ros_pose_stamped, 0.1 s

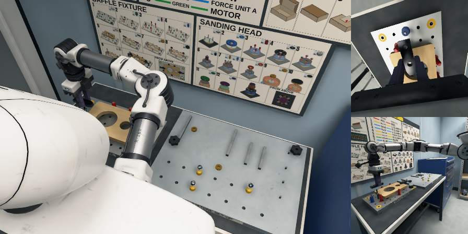R 670 414 131, 0 -1 -100, 100 -3 0, 24. Base. Camera 97 -208 887, 62 27 -74, 39 -92 0
pose: {position: {x: 0.6704, y: 0.4145, z: 0.1309}, orientation: {x: 0.717, y: 0.697, z: -0.002, w: 0.002}}
gripper: {position: 0.0238}
base: {forward: 0.0000, left: 0.0000, turn_left: 0.000}

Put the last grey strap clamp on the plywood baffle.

pose: {position: {x: 0.6719, y: 0.4311, z: 0.1226}, orientation: {x: 0.708, y: 0.707, z: 0.002, w: 0.000}}
gripper: {position: 0.0108}
